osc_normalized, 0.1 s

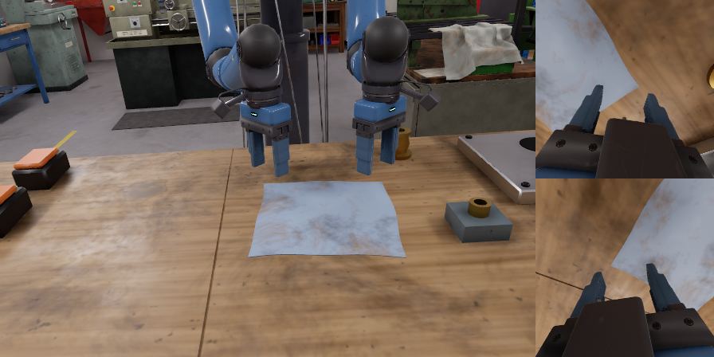R 572 -59 54, 3 2 -100, 77 64 4, 62. L 591 145 54, 4 -2 -100, -64 77 -4, 62. Camera 1310 -47 402, -89 -2 -46, 1 100 -6

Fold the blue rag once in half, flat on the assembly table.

[-0.009, -0.004, -0.064, -0.001, 0.011, 0.014, -0.32, -0.006, 0.002, -0.064, 0.000, 0.015, 0.000, -0.32]
